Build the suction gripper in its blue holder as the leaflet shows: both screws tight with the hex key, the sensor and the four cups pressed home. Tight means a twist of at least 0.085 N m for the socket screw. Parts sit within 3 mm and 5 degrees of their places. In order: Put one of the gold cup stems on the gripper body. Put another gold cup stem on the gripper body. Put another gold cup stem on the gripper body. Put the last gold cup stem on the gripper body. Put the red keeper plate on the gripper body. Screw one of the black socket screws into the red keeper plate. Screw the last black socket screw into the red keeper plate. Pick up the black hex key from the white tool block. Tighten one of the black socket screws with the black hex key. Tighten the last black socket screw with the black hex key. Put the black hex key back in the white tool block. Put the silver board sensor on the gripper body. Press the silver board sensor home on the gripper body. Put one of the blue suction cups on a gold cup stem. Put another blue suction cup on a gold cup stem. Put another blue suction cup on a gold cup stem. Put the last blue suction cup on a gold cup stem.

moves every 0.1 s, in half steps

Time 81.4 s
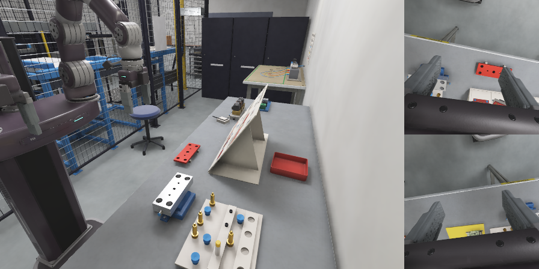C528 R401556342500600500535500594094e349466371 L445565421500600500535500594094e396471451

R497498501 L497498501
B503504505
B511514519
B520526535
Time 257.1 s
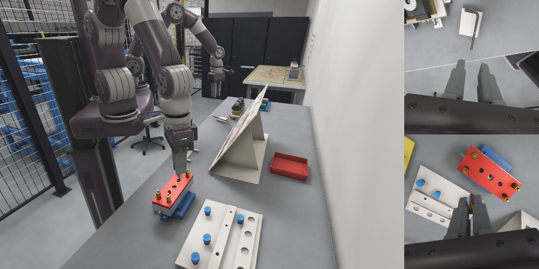C528 R485586361500600499462501593011e452478395 L521590536500600500432500427024e469487523

R467510551502502501500
R479530530502502501500e508500497 Le500502500
R487546514
R494546504
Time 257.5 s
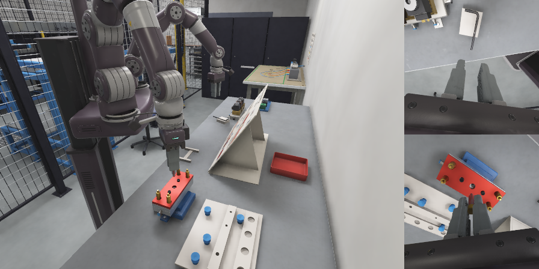C528 R481592369500600500464500593011e452478396 L521590536500600500432500427024e469488523

R496532500
R497514501
hold
hold
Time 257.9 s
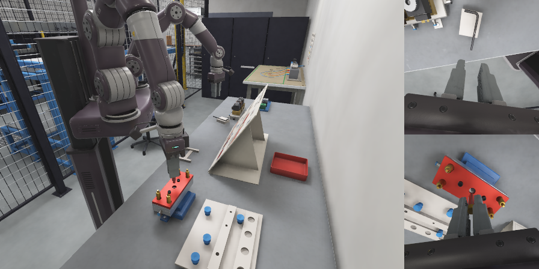C528 R481597369500600499464501593011e454480394 L521590536500600500432500427024e469488523

R497498501
hold
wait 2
R496500498
hold
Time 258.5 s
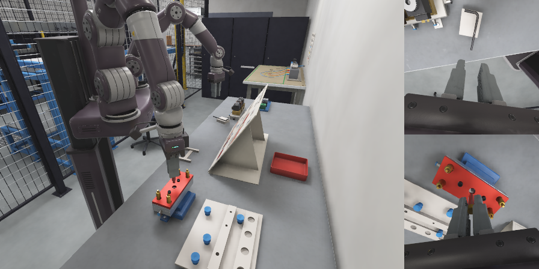C528 R480597368500600499464500593011e454480394 L521590536500600500432500427024e469488523

hold
hold
R499500502
R499504502
R497508501
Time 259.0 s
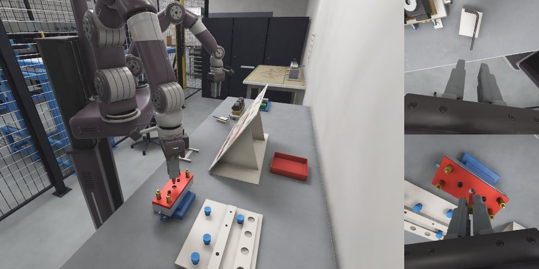C528 R481598369500600500464500593011e454481394 L521590536500600500432500427024e469488523

R497508503
R498508504
R498508504
R497506501
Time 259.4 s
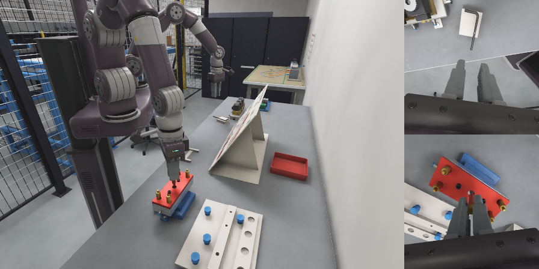C528 R480600369500600499464500593011e456482393 L521590536500600500432500427024e469488523

R498504499
R498504499
R497506501
R497506501
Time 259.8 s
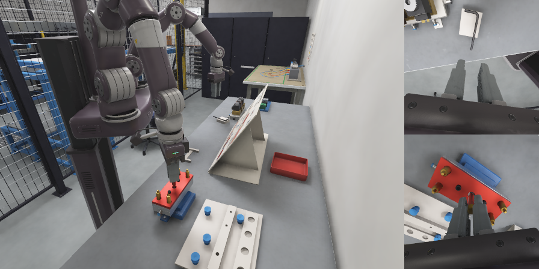C528 R480602369500600500464500593011e456483392 L521590536500600500432500427024e469488523

R499504502
R499502502
R497504501
R497504501
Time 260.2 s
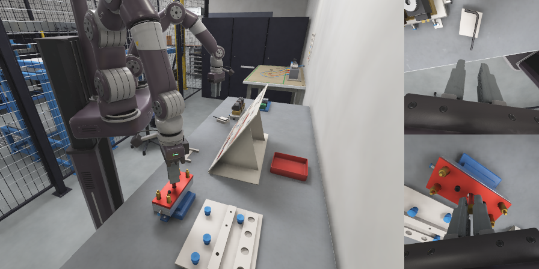C528 R480603369500600500464500593011e457484392 L521590536500600500432500427024e469488523

R498504499
R498506499
R497508501
R497508501
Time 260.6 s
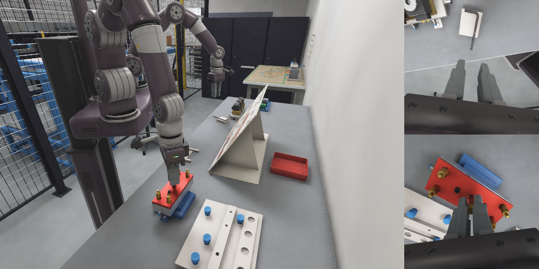C528 R480604369500600499464501593011e458485391 L521590536500600500432500427024e469488523

R497510501
R497508501
R497504501
R497498501
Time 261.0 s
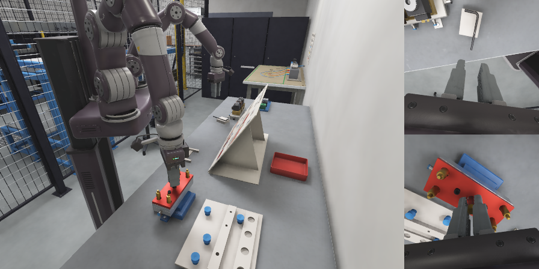C528 R480605369500600499464501593011e458485390 L521590536500600500432500427024e469488523

hold
hold
hold
hold
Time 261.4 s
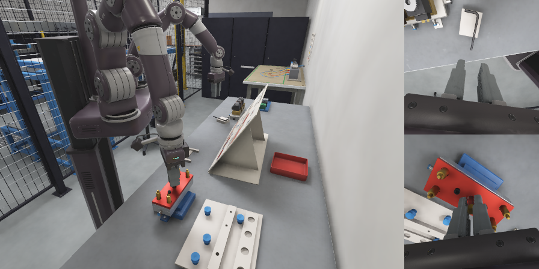C528 R480605369500600499464501593011e458485390 L521590536500600500432500427024e469488523

hold
R497502501
hold
R497502501
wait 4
R497500501
R497498501
hold
